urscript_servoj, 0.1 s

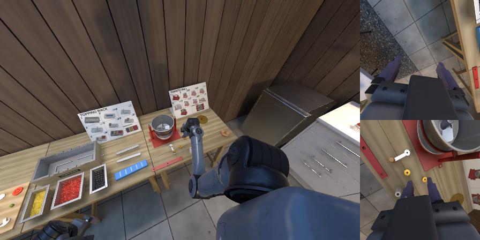R joints 14 -6 75 101 -15 -85 -88, 311 -615 968, 34 -16 -93, 40 -87 30, 38. L joints 30 -9 -20 70 10 -101 12, 569 59 1015, 0 0 -100, 0 -100 0, 94. Torso joints 617. Base. Head -74 48. Camera 182 -76 1749, 19 -64 -74, -96 -28 0
servoj([0.2469, -0.1094, 1.3013, 1.7674, -0.2560, -1.4751, -1.5333]) # right
rq_move(153) # right
servoj([0.5189, -0.1645, -0.3438, 1.2222, 0.1754, -1.7666, 0.2063]) # left
rq_move(0) # left
set_torso([0.617])
set_base([0.000, 0.000, 0.0000])
set_head([-1.2892, 0.8374])

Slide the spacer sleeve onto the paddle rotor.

servoj([0.1493, -0.0915, 1.2313, 1.7418, -0.2710, -1.5404, -1.5327]) # right
servoj([0.5186, -0.1641, -0.3447, 1.2227, 0.1755, -1.7664, 0.2068]) # left
set_base([0.000, 0.000, -0.0004])
set_head([-1.2866, 0.8381])
